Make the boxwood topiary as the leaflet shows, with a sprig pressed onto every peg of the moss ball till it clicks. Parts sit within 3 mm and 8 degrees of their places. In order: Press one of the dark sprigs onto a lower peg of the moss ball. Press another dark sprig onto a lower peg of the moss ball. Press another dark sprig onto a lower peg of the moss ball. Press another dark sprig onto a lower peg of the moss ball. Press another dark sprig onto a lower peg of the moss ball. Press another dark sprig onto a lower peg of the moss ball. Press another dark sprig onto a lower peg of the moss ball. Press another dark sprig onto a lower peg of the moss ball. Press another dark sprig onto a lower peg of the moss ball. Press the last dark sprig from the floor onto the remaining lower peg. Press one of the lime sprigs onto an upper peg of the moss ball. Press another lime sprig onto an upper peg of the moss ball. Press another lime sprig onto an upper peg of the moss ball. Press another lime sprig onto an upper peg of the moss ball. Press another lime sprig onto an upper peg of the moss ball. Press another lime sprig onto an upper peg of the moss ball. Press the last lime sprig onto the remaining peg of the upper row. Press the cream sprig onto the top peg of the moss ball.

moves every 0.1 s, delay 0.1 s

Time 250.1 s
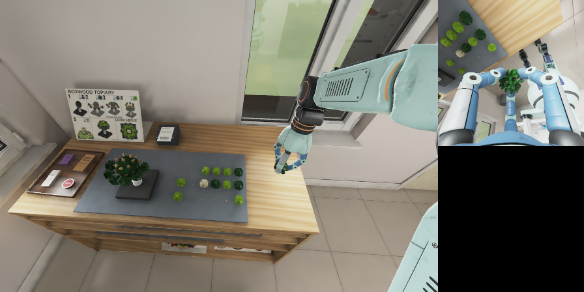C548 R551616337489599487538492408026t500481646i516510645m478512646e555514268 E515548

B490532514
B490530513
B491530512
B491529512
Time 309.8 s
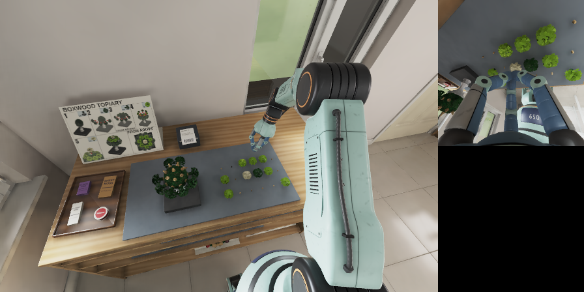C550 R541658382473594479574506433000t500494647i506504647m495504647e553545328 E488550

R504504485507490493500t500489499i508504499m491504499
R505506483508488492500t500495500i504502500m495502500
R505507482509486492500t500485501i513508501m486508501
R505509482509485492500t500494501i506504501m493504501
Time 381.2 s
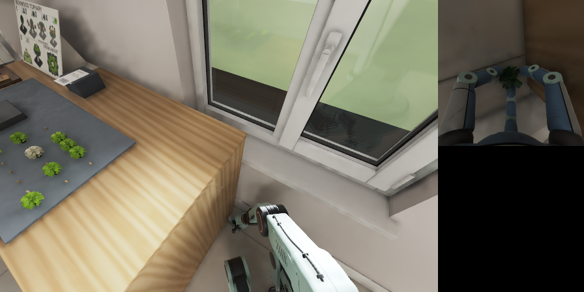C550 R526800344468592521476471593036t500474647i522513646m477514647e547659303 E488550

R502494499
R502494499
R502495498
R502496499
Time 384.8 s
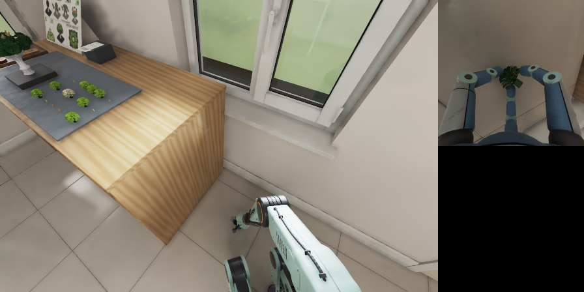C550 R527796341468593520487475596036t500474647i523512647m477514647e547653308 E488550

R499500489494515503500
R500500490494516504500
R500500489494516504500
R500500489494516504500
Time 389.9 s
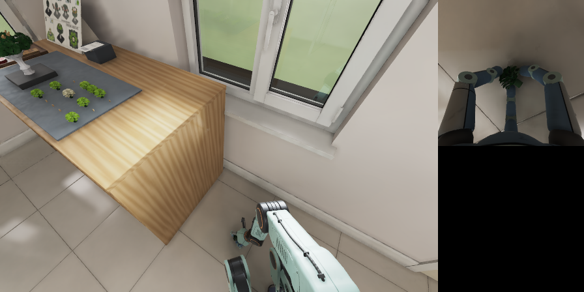C550 R527802320465592519585540466036t500474647i523512647m477513647e547658304 E488550

R500501500
R500501500
R500501500
R500502500
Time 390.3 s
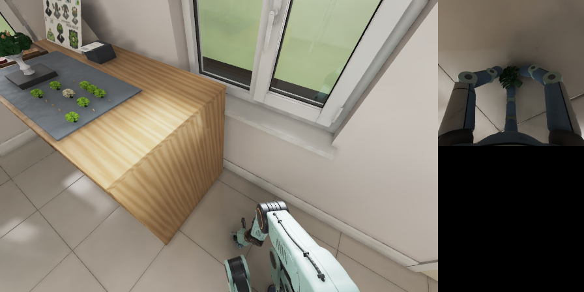C550 R527802320465592519585540466035t500475647i523512647m477513646e547658304 E488550

hold
R500500500
hold
R500500500
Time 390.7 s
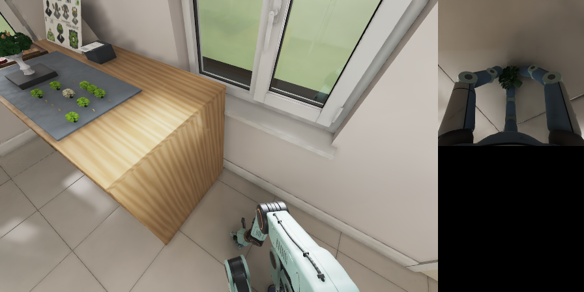C550 R527802320465592519585540466035t500475647i522512646m477512646e547658304 E488550

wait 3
Rt500503499i497498499m502498499
R500500499t500501500i499499500m501499500
Rt500499500i501500500m499500500
Rt500498500i502501500m498501500
Rm499501500
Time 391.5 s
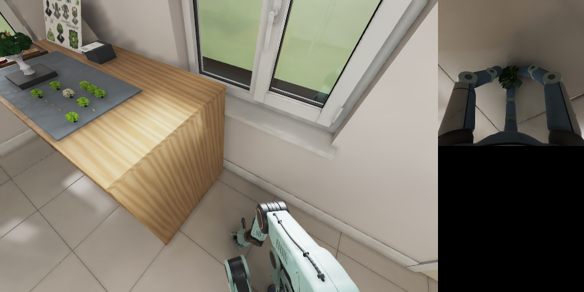C550 R527802320465592519585540467037t500473647i523512647m477513646e547658304 E488550

hold
Rt500498500i502502500m499501500
hold
Rt500498500m498501500
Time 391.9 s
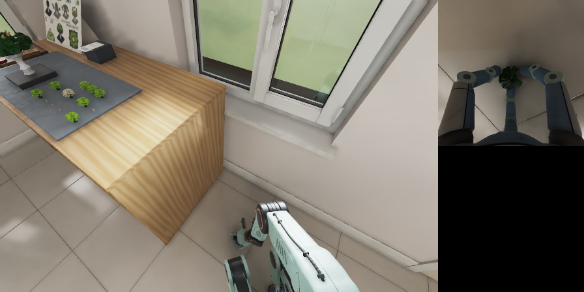C550 R527802320465592519585540466041t500471647i525513647m476514646e547658304 E488550

hold
Rt500497500i502502500m497502500
hold
R500499500
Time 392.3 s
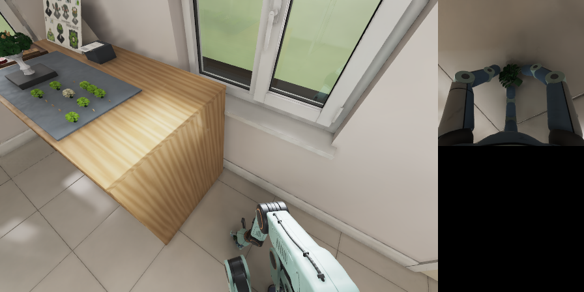C550 R527802320465592519585540466046t500469647i527515647m473515646e547658304 E488550

Ri501501500
Rt500497500i503502500m497502500
hold
R500499500i502501500m498501500
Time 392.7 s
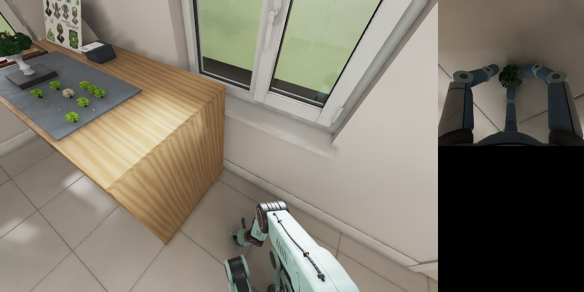C550 R527802320465592519585540466051t500466647i529517647m471517646e547658304 E488550

hold
hold
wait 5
R500500501
hold
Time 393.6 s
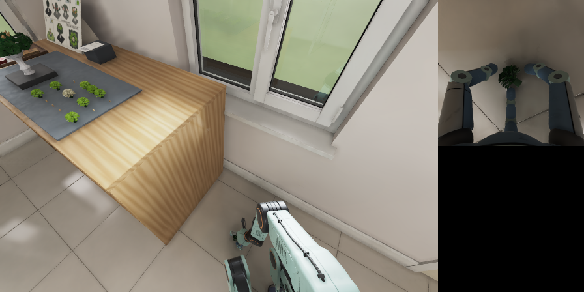C550 R527802320465592519585540466054t500465647i530517647m470517646e547658304 E488550

hold
R500500500500501499500
R500499500500501497500
R499499500500501495500
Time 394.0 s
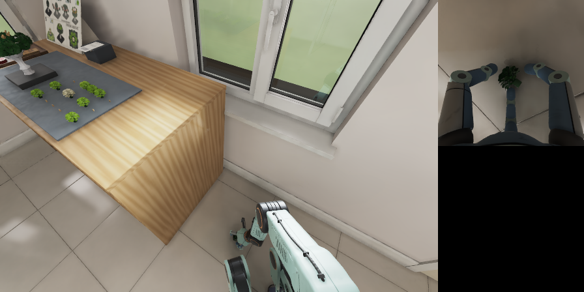C550 R527802320467592519586538466054t500465647i530517647m470517646e546657305 E488550

R498499500500501494500
R498499500500501492500
R498498500501501490500
R498498500501501489500
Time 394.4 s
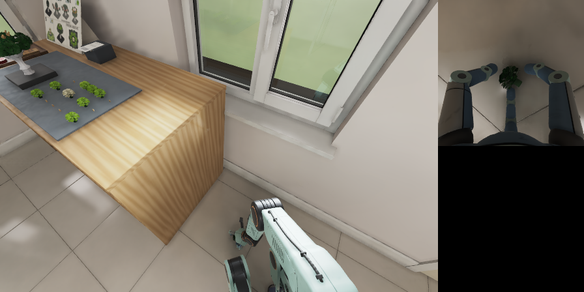C550 R526801321478595520589528465054t500465647i530517647m470517646e540655306 E488550

R498499499500501489500
R498499500500502489500
R498499500501502490500
R498499500501501490500
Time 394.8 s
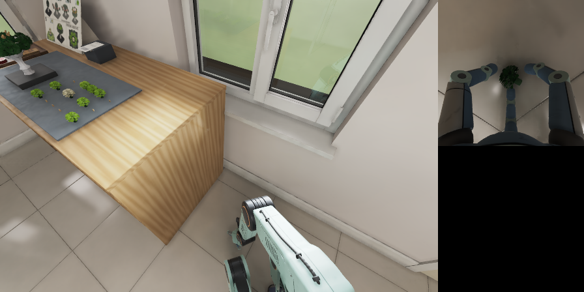C550 R526801320493597521592515463054t500465647i530517647m470517646e532653306 E488550

R499499499500501489500
R498499500500502489500
R498500499501502489500
R498500499501502489500
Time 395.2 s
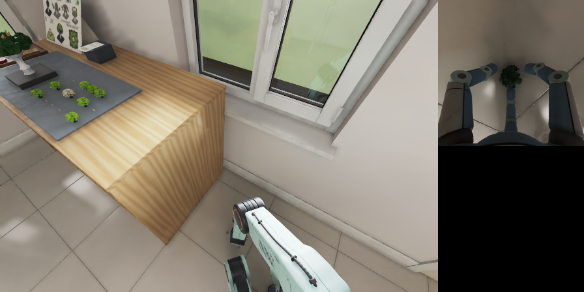C550 R525801320509597522592501461054t500465647i530517647m470517646e524653303 E488550

R499499499501502489500
R499499500501501490500
R499500499500501490500
R499500499500501491500
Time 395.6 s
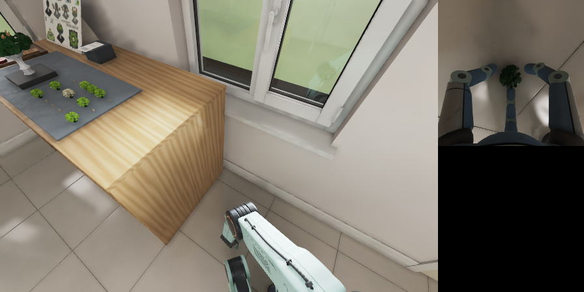C550 R525800320524595523590487459054t500465647i530517647m470517646e519655299 E488550

R498500499500501492500
R499500500500501494500
R500500499500501496500
hold
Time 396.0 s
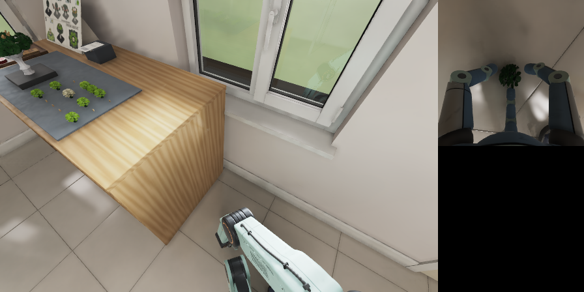C550 R525800320532592522588479458054t500465647i530517647m470517646e516657295 E488550

R500500501501500499500
hold
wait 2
R500501499
hold
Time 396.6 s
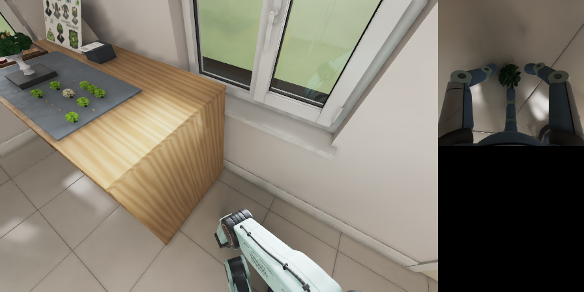C550 R525800320533592523588479458054t500465647i530517647m470517646e516658295 E488550

R500502500
R501503500t500501500i499499500m501500500
R501503499
R501503499
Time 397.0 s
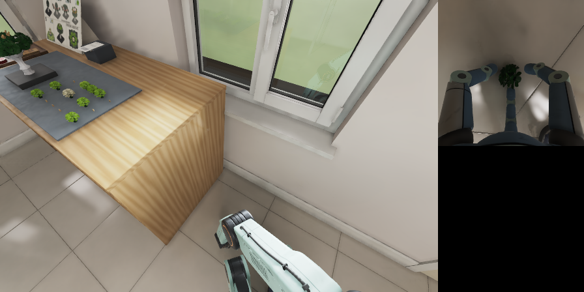C550 R525801320533592523588479458053t500465647i530517647m470517646e517659294 E488550

R501503500500500501500t500501500m501499500
R501503500
hold
R501501500
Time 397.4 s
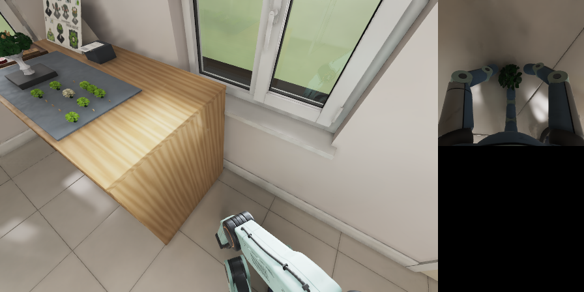C550 R526803319532592523588479458051t500466647i529517647m471517646e517660293 E488550

hold
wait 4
Rt500506500i495498500m504498500
hold
Rt500506500i495497500m504498500
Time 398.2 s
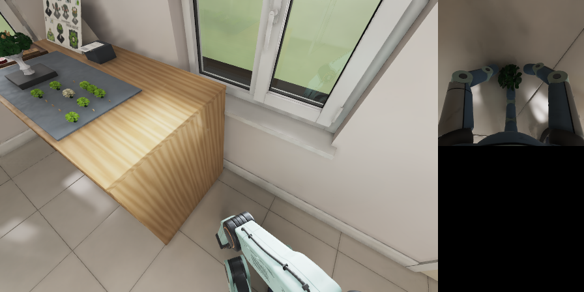C550 R526803320532592523588479458046t500470647i527516647m473516646e518660293 E488550

Rt500506500i496497500m504498500
Rt500506500i496497500m504498500
Rt500506500i495497500m504498500
Rt500506500i495497500m504498500
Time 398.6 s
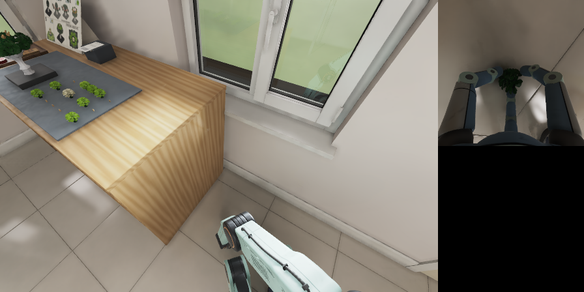C550 R526803320532592523588479458034t500477647i522513647m477514646e518660293 E488550

Rt500502499i498499499m501499499
Rt500505498i494496497m506496498
Rt500505497
Rt500506498i494496498
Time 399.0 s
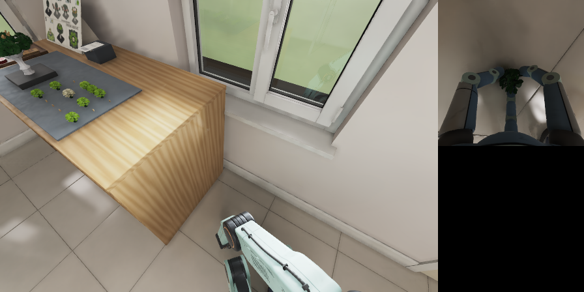C550 R526803320532592523588479458031t500478647i520512647m478513646e518660293 E488550

hold
Rm506496498
hold
hold
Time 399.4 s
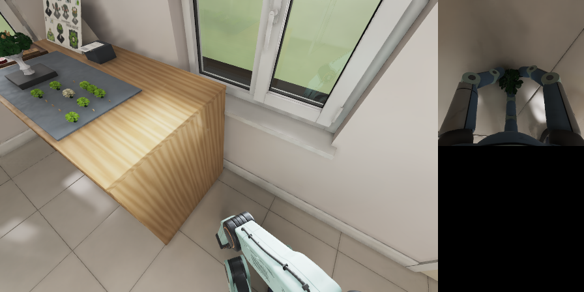C550 R526803320532592523588479458031t500478647i520512647m478513647e518660293 E488550

hold
Rt500508496i491495496m509494496
Rt500509496i491494496m510494496
R500499500
R500497500
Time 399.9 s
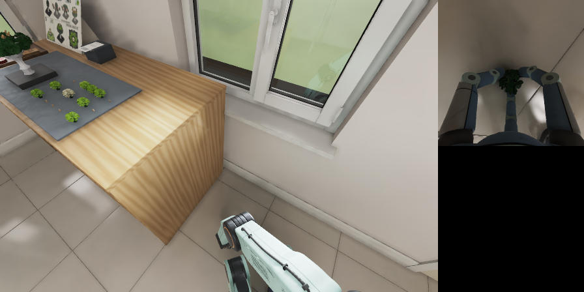C550 R526803320532592523588479458030t500479646i519512646m479513646e518660293 E488550

R500496500
R500495500
R500493500
R500491500
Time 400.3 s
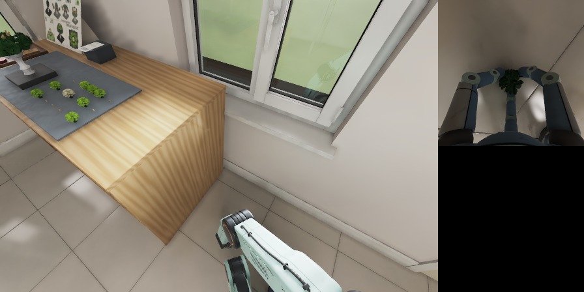C550 R526800319532592523588480458030t500479646i519512646m479513646e516657295 E488550

R499491500
R500492500
R500493500
R500494500
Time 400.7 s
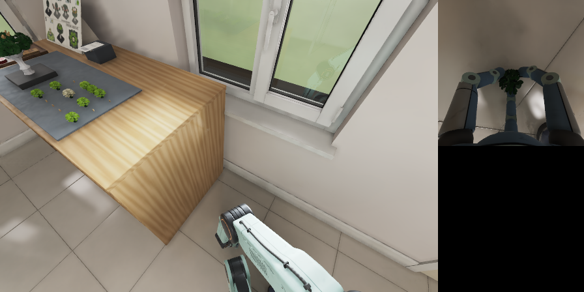C550 R526797320532592523588480458030t500479646i519512646m479513646e515653298 E488550

R500495500
R500497500
hold
hold
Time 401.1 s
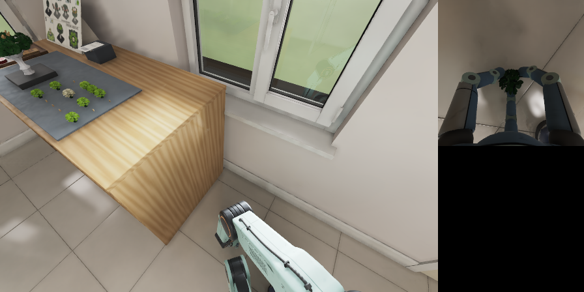C550 R526795320532592523588480458030t500479646i519512646m479513646e515652299 E488550

hold
R500499500
R501497500e500497500
R501493500e500493500
R500489499e500489500
R500485500e500485499
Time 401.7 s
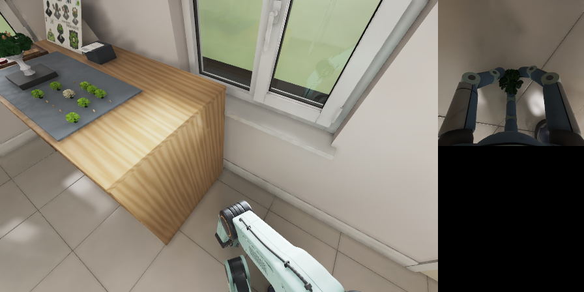C550 R526795320532592523588480458030t500479646i519512646m479513646e514650300 E488550

R500480501e500481498
R500476501m510493496e500477498
R500473500e500473499
R500474500e500474498
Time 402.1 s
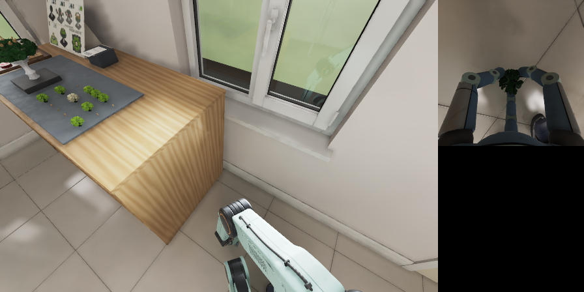C550 R525793322532592523588480458030t500479646i519512646m479513646e514648301 E488550

R500475501e501476496
R500478500e502479494
R500480500e502481494
R500481501e502482494
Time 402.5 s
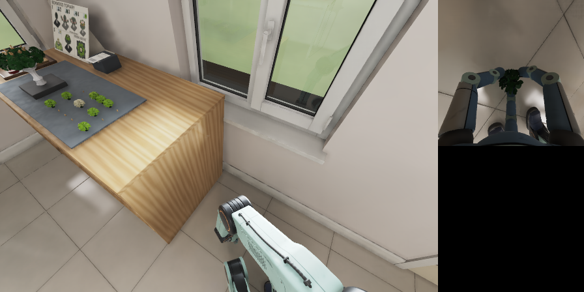C550 R525793325532592523588479458030t500479646i519512646m479513646e514648303 E488550

R500480501e502481495
R500480500e502481495
R500480500e501480496
R500480500e501481497
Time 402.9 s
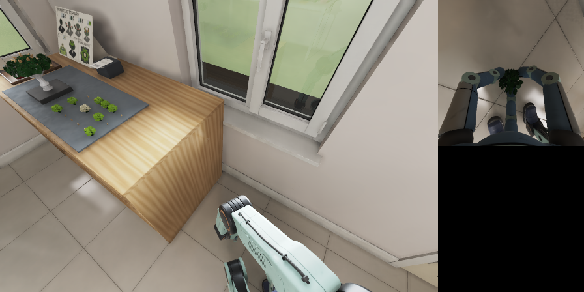C550 R524793328532592523588479458030t500479646i519512646m479513646e514649304 E488550

R500481500e501481497
R500482500e501482497
R500481501e500482498
R500481500e500481498
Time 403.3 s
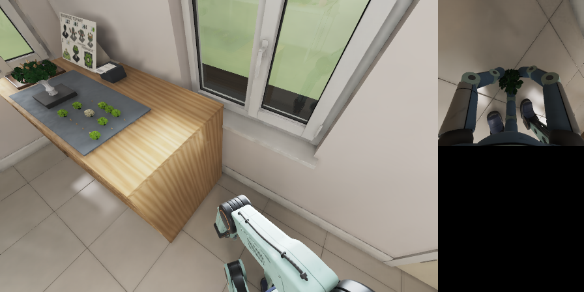C550 R523794331532592523588480458030t500479646i519512646m479513646e514650305 E488550

R500480500e499480499
R500480500e499480500
R500479500e499479501
R500478501e498477502
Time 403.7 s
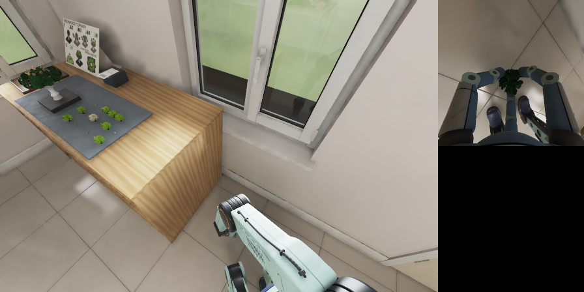C550 R523794332532592523588479458030t500479646i519511646m479513646e514649306 E488550

R500480501e499479502
R500480500e498480502
R499479500e498479502
R499478501e498478502
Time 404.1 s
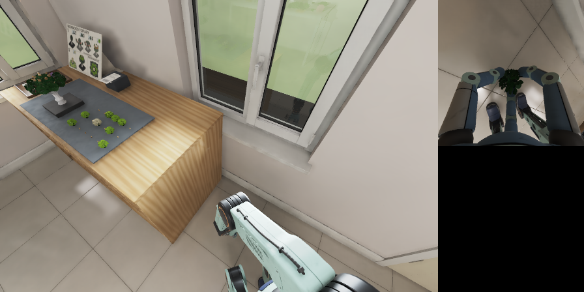C550 R523793333532592523588480458029t500479646i519511646m479513646e513649307 E488550

R500477502e498476504
R500479502e498478504
R500481500e498481502
R500479501501500500500e497479503
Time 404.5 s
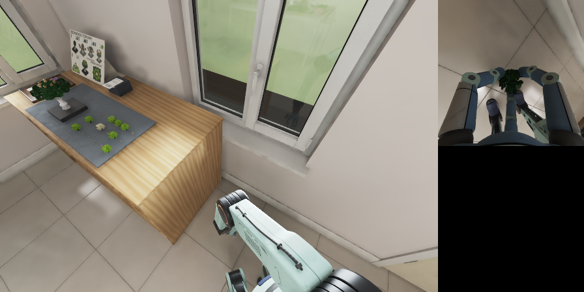C550 R523793334532592523588480458029t500479646i519511646m479513646e512649309 E488550

R499478502e496477504
R500479500e496478505
R500482499e496481504
R501487498e497486503
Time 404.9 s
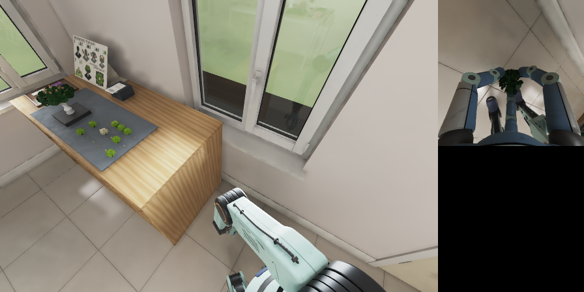C550 R523794335532592524588480457029t500479646i519511646m479513646e510649312 E488550

R501491497499500500500e497490502
R501495495
R501498497
R502502494t499508497i492493496m510492495
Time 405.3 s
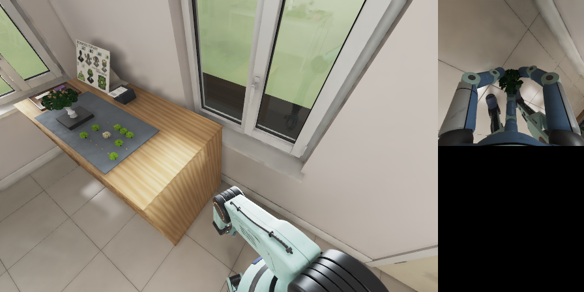C550 R523796333532592523588480458029t500479646i519511646m479513646e509653312 E488550

hold
hold
hold
R498497503499498501500
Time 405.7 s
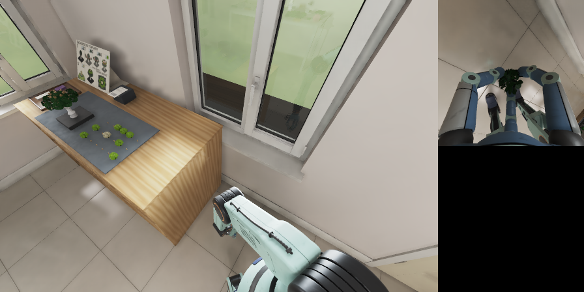C550 R523796333532592523588480458029t500479647i520511646m479512646e509652313 E488550

R496494504497496501500
R494491507496493502500
R493490509495490503500
R491486511494487503500
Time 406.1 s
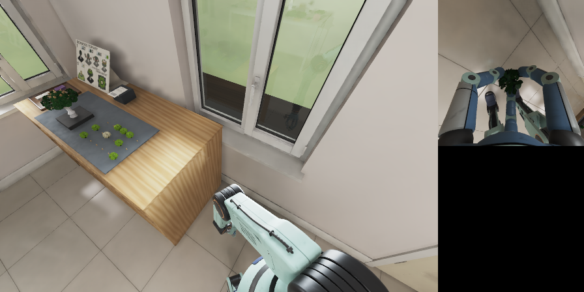C550 R521794335528593521592480466029t500479647i520511646m479512646e509648316 E488550

R489483510493485503500
R489481510493485504500
R490480510493484504500t499508497i492495497
R491480508493484504500
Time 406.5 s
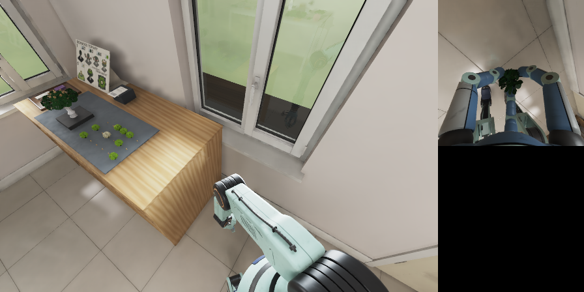C550 R516786339519597517598483489029t500479647i520511646m479512646e509638323 E488550

R491480507493484504500
R491480506493484504500
R491478506493483504500
R492478505494484504500
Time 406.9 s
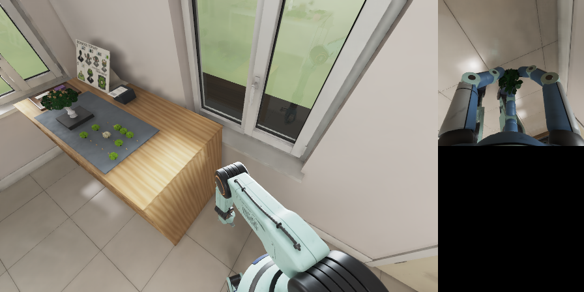C550 R512778342510599511598488515029t500478647i519511646m479512646e511628328 E488550

R493478504494484505500
R493477502494484505500
R493476501495483504500
R494477500495483504500
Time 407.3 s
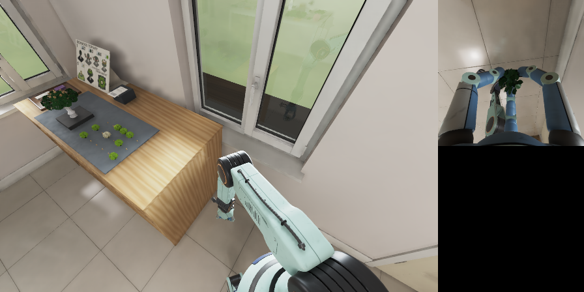C550 R508768343501600504592497540029t500478647i519511646m479512646e512618332 E488550

R495477499495484504500
R496476499495484504500
R496475498495483504500
R497476497495483504500
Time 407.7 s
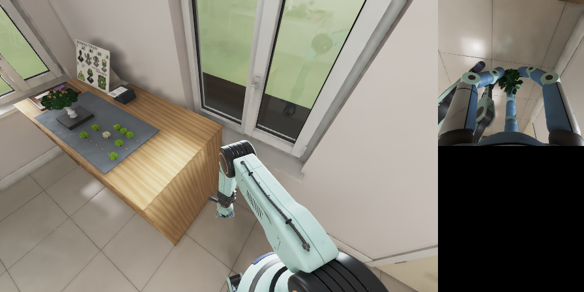C550 R505758343495600497579506561029t500478647i519511646m479512646e514608335 E488550

R497476497496483504500
R498476496496483504500
R498476496496483503500
R498476496496483503500
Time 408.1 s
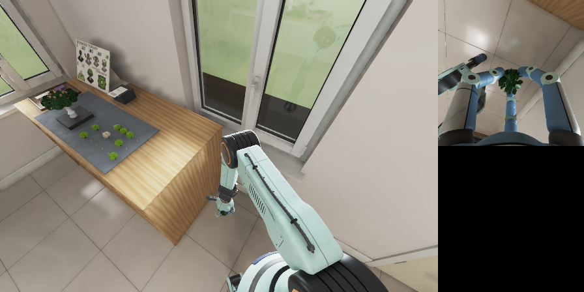C550 R504747341491599489560514579029t500478647i519511646m479512646e515598336 E488550

R498476495496483504500
R499476495496483504500
R500475495496483504500
R500476495496483503500
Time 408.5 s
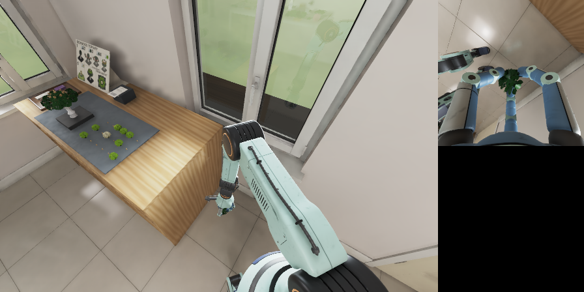C550 R503736339490598482536521591029t500478647i519510646m479512646e516588336 E488550

R501477495497483503500
R501476495497482503500
R501476495497482503500
R502476496497482503500
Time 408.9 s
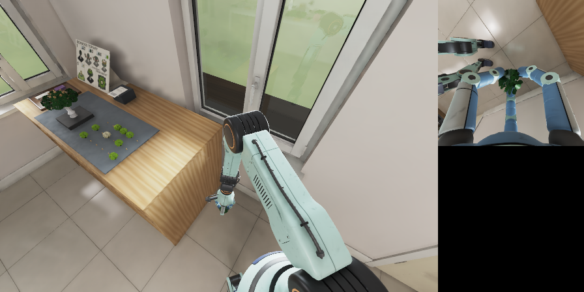C550 R504726337491596475510526596029t500478647i519510646m479512646e517579335 E488550

R503477495496483503500
R503476495496483503500t499509497i494495497
R503476495497483503500
R504476495497482502500
